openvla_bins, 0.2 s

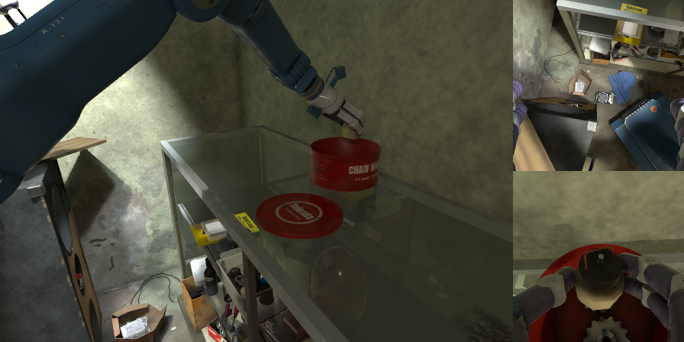R 234 -114 780, 72 44 54, 45 30 -84, 35, tips 0 -27 145, 12 23 146, -12 28 146. L -580 -335 837, 39 74 55, 56 28 -78, 126, tips 0 75 145, 12 -74 147, -12 -74 147. Camera 600, -5 -93 -36

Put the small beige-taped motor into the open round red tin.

135 147 141 129 115 121 41 128 128 128 128 128 128 128 128 128 128 128 128 128 128 128 255 128 128 128 128 128 128 128 128 128
